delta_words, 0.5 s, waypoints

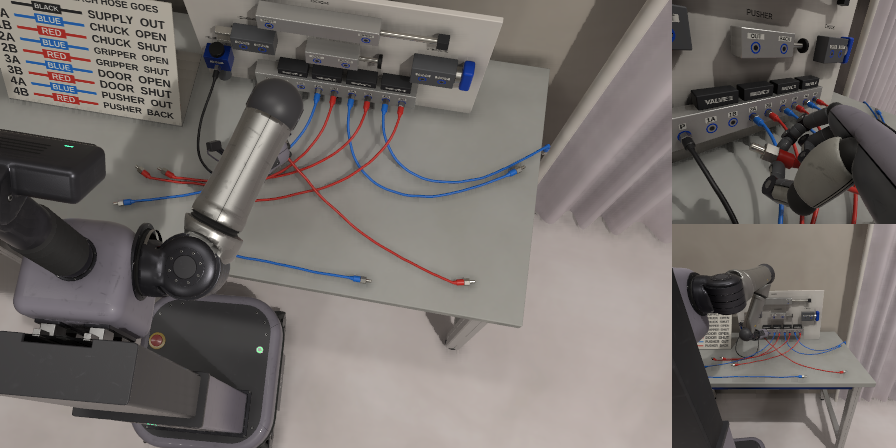R -158 1383 633, -8 68 72, 94 -20 29, 3, tips 12 27 91, 17 47 92, 5 38 53, -9 36 47. Base. Camera 2281, -2 95 30, 100 2 0

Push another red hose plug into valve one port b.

R right 29 down 18 away 49 tipnear 7 cw 18 tipright 7 close 3t502508497i501492496m500500500r500500500 B500500500
